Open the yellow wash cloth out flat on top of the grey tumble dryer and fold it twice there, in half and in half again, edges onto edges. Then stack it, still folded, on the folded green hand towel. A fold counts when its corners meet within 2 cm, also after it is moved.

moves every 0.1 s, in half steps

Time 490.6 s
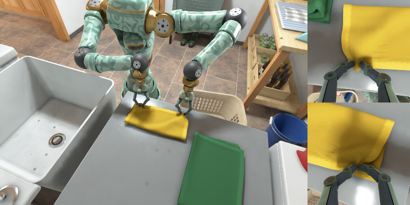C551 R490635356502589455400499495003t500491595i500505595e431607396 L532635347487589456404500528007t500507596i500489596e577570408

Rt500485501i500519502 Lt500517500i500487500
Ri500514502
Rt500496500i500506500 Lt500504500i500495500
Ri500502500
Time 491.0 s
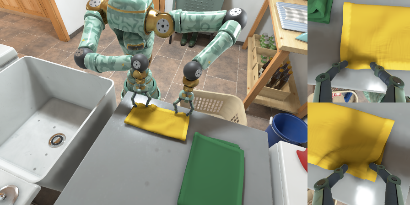C551 R490635356502589455400499495034t500477596i500522597e431607396 L532635347487589456404500528034t500523596i500478596e577570408

hold
R495498503 L504498501
R489498505 L508498500
R489496507 L508496500
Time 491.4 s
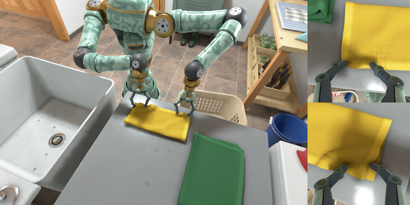C551 R489634356502589455400499495034t500477596i500522597e430607396 L533635346487589456404500528034t500523596i500478596e577570408

R491492506 L506492500
R495484503 L502484501
R497476503 L499476502
R493462506498498499500 L495464503500502500500
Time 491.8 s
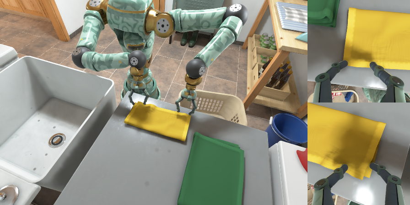C551 R488630357502589455400500495034t500477596i500522597e429606396 L534631346487589456404500528034t500523596i500478596e577567409

R482450509496496499500 L490456502
R463444518491494498500e459476500 L477458500498504500500
R445444526487490497500 L464466497496506501500
R432446532483486496500 L456472497496508501500e498526476
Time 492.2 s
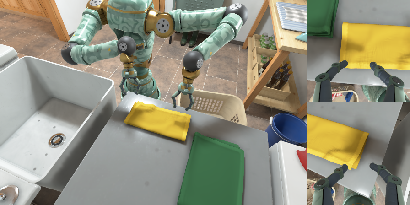C551 R479618360507585448401501489034t500477596i500522597e420601396 L528622345485588456405500532034t500523596i500478596e577567409

R426446533481486497500 L451476496496508501500
R428450533483486498500 L454478497496508501500
R434456531485488498500 L458480496496508501500e496552468
R439456530485490498500 L456484499496504501500e483496467
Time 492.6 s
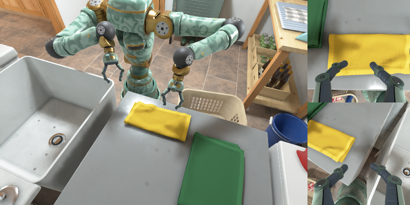C551 R464608367514578439402501479034t500477596i500522597e402599403 L518618344482587454407500537034t500523596i500478596e576576402

R441456527487490499500 L445492504e465438461
R446458524491492498500 L424500511498498500500
R453462520 L411512516498496500500
R463468518 L414518518500494502500
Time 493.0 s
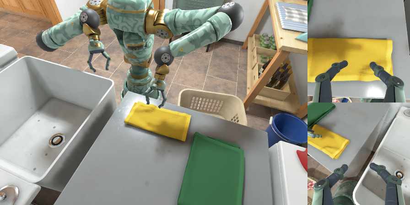C551 R452599371518574435403501475034t500477596i500522597e391596411 L501620345483586453406501535034t500523596i500478596e564560392

R473472515 L426518517500492502500
R476474512 L434516517500494500500e447514445
R480480509e483486515 L448512513500496500500e481564449
R487486507 L467508508500494500500e494578460
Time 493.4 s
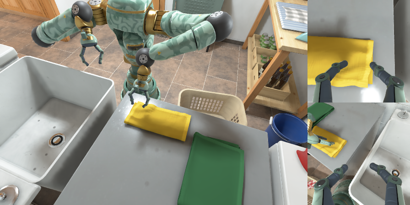C551 R447594373517574435403501475034t500477596i500522597e387593414 L488623348485587452405500531034t500523596i500478596e553563380

R495492505 L484502504e497548478
hold
hold
hold
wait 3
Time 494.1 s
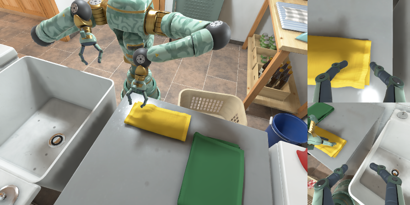C551 R447594373517574435403501475034t500477596i500522597e387592415 L487623348486587452405500530034t500523596i500478596e553569377

hold
R500500502 L500510502
L502524500e502524493
L503538497499502502500e504540493
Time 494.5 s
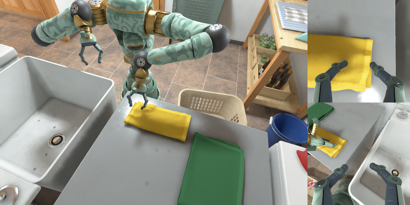C551 R447594373518574435403501475034t500477596i500522597e387593415 L487627348485587452405500530034t500523596i500478596e553571377

L505544497e502542493
L504538499500502500500e500530494
L502526500e497518495
L502516500e497510497
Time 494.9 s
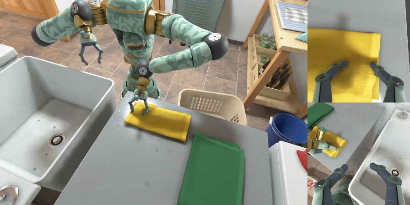C551 R447594373517574435403501475034t500477596i500522597e387593415 L488635347484586452405500531034t500523596i500478596e554578376

L500508500
L500502502
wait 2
Li500499501
Lt500495500i500504500
hold
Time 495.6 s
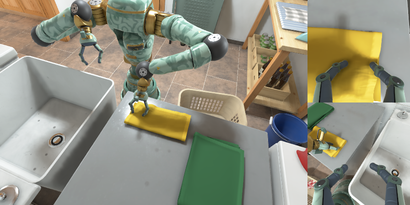C551 R447594373517574435403501475034t500477596i500522597e387593415 L488636347484586452405500531033t500522596i500478597e554578376

Li500505500
Lt500495500i500505500
hold
Lt500495500i500505500
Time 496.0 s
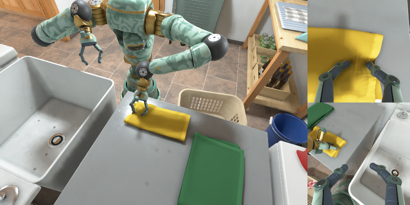C551 R447594373517574435403501475034t500477596i500522597e387593415 L488636347484586452405500531023t500516596i500482597e554578376

Lt500495500i500505500
Lt500495500i500505500
Lt500495500i500505500
Lt500495500i500506500
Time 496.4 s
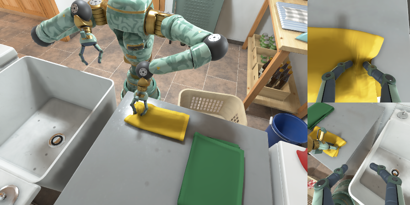C551 R447594373517574435403501475034t500477596i500522597e387593415 L488636347484586452405500531014t500511596i500486597e554578376

Lt500495500i500506500
Lt500495500i500507499
Lt500494500i500508499
Lt500494499i500508499
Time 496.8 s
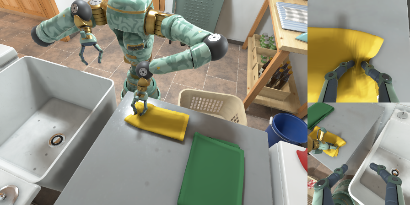C551 R447594373517574435403501475034t500477596i500522597e387593415 L488635347484586452405500531008t500508597i500489598e554578376

Lt500493499i500508499
Lt500498499i500509499
Lt500492497i500510496
Lt500487494i500517492
Lt500483492i500522488
hold
L500496502i500520489
